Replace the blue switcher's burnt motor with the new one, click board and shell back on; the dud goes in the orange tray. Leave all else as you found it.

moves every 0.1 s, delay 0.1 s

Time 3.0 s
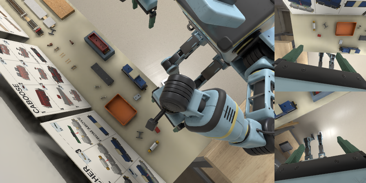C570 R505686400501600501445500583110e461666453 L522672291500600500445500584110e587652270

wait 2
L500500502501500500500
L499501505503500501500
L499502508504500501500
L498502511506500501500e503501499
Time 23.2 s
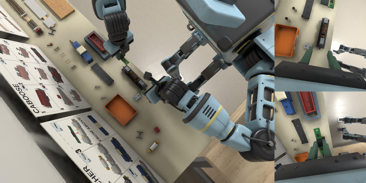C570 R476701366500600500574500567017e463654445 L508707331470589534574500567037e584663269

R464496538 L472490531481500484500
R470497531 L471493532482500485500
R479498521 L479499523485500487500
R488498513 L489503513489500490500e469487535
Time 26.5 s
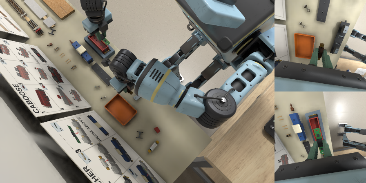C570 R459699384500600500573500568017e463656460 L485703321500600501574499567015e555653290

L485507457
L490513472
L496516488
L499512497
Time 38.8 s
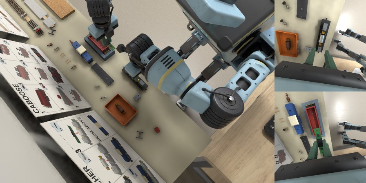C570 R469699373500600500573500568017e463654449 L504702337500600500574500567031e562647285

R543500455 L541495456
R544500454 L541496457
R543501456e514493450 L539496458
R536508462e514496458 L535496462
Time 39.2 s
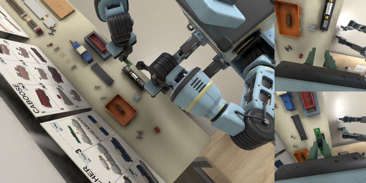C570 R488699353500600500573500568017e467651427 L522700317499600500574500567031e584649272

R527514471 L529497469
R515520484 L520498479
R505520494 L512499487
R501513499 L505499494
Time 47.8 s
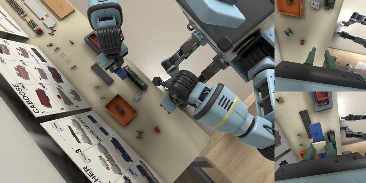C570 R481703345500600500574500567034e469653421 L531699307500600500574500567031e597651267

R530510479
R514516490
R504512497
R500504500
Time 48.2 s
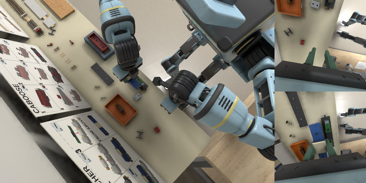C570 R489708339500600500574500567034e472655414 L531699307500600500574500567031e597651267

hold
hold
R507501508
R514502514500499500500
R516505516
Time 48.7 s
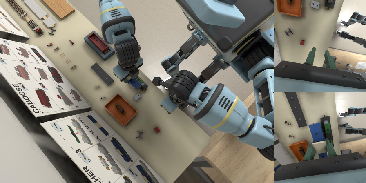C570 R491708341500600500574500567034e471655416 L531699307500600500574500567031e597651267

R514509513
R508514508
R502516502
R499516500
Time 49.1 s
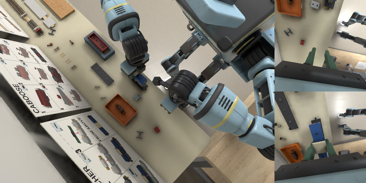C570 R496713346500600500573500568034e469657418 L531699307500600500574500567031e597651267

R500514500
R500511500
R500507500
R500505500
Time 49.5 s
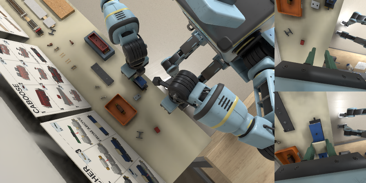C570 R496718346501600500573500568034e469660418 L531699307500600500574500567031e597651267

R500503500
hold
R500502500
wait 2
R500501500
R500500500
R500499500
R500498500
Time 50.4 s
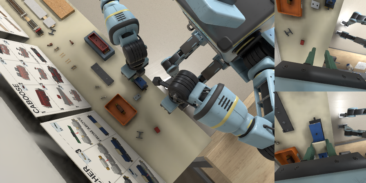C570 R496719345501600500573500568034e469660418 L531699307500600500574500567031e597651267

hold
hold
R500498500
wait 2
R500500500
R500501500500500500521
hold
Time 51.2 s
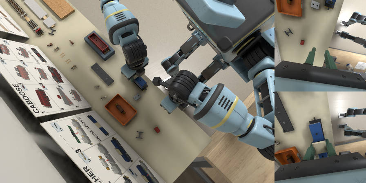C570 R496719345501600500573500568044e469660418 L531699307500600500574500567031e597651267

hold
hold
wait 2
R501489500
R501477501
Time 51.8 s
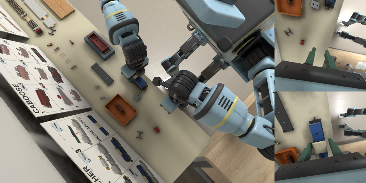C570 R496718346501600500573499568055e469659418 L531699307500600500574500567031e597651267

R500466501
R499460503
R496459511e502475511
R492462521e498478521
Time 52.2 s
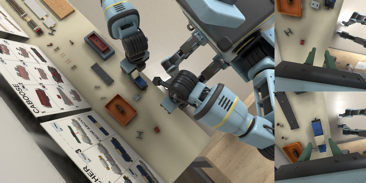C570 R496703347501600500573500568055e470651420 L531699307500600500574500567031e597651267

R487469532
R485478538
R488485532
R492490521
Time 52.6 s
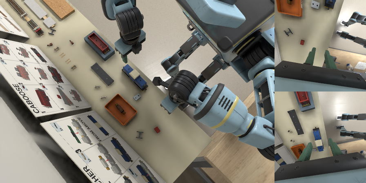C570 R490691360501600499574500568055e467647435 L531699307500600500574500567031e597651267

R496495510
hold
hold
hold
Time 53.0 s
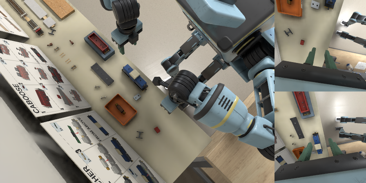C570 R489689364501600500573500568055e466647437 L531699307500600500574500567031e597651267

hold
hold
hold
hold
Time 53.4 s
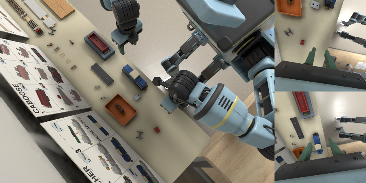C570 R489689364501600500574500568055e466647437 L531699307500600500574500567031e597651267

hold
hold
hold
hold
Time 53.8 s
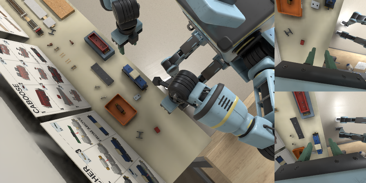C570 R489689364501600500574500568055e466647437 L531699307500600500574500567031e597651267

done
